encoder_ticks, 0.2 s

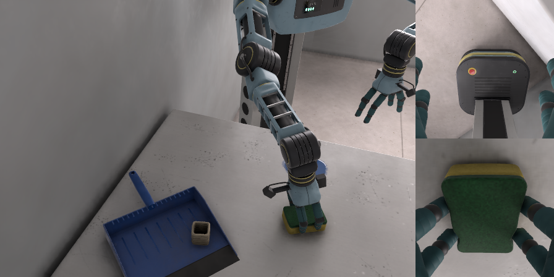R joints 59 25 -22 30 -137 85 6, 616 -370 30, 8 19 -98, -95 30 -2, 56, tips 19 -36 131, 19 36 131, -19 36 131, -19 -36 131. L joints 77 28 -92 106 -103 86 -12, 410 51 82, 0 0 -100, 0 -100 0, 112, tips 19 66 131, 19 -66 131, -19 -66 131, -19 66 131. Torso joints 604. Camera 1074 -856 789, -69 33 -64, 43 90 0
2719,2328,1799,2394,491,3014,2117,56,19,-36,131,19,36,131,-19,36,131,-19,-36,131,2923,2372,1006,3252,872,3023,1912,112,19,66,131,19,-66,131,-19,-66,131,-19,66,131,604

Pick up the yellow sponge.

2719,2329,1800,2399,491,3018,2118,31,19,-26,130,19,21,129,-19,22,129,-19,-21,129,2923,2372,1005,3252,872,3023,1912,112,19,66,131,19,-66,131,-19,-66,131,-19,66,131,604
